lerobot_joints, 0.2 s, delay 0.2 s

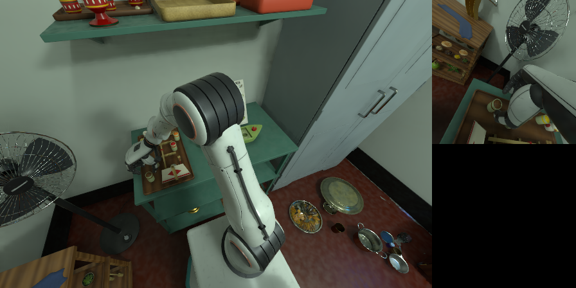R joints -21 24 112 46 43 -114, 525 313 94, 0 0 -100, 20 98 0, 34, tips 22 28 176, 21 105 178, 9 61 105, -14 57 94, -30 56 84. Torso joints 505. Base. Camera 14 130 788, 61 -23 -76, -35 -94 0
{"j1.pos": -21.1, "j2.pos": 23.8, "j3.pos": 112.2, "j4.pos": 46.5, "j5.pos": 43.2, "j6.pos": -114.0, "grip.pos": 25, "thumb_x.pos": 21.6, "thumb_y.pos": 28.2, "thumb_z.pos": 176.1, "index_x.pos": 21.3, "index_y.pos": 104.8, "index_z.pos": 178.0, "middle_x.pos": 9.0, "middle_y.pos": 61.4, "middle_z.pos": 105.3, "ring_x.pos": -13.8, "ring_y.pos": 57.2, "ring_z.pos": 93.6, "little_x.pos": -30.2, "little_y.pos": 55.5, "little_z.pos": 84.4, "t1.pos": 505.0, "forward.pos": 0.0, "left.pos": 0.0, "turn_left.pos": 0.0}

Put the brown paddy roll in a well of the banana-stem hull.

{"j1.pos": -20.8, "j2.pos": 26.8, "j3.pos": 112.9, "j4.pos": 51.7, "j5.pos": 41.1, "j6.pos": -119.3, "grip.pos": 25, "thumb_x.pos": 21.6, "thumb_y.pos": 27.9, "thumb_z.pos": 176.2, "index_x.pos": 21.2, "index_y.pos": 105.0, "index_z.pos": 178.0, "middle_x.pos": 8.9, "middle_y.pos": 61.4, "middle_z.pos": 105.4, "ring_x.pos": -13.9, "ring_y.pos": 56.7, "ring_z.pos": 93.3, "little_x.pos": -29.4, "little_y.pos": 55.0, "little_z.pos": 84.6, "t1.pos": 505.0, "forward.pos": 0.1, "left.pos": -0.1, "turn_left.pos": 0.0}
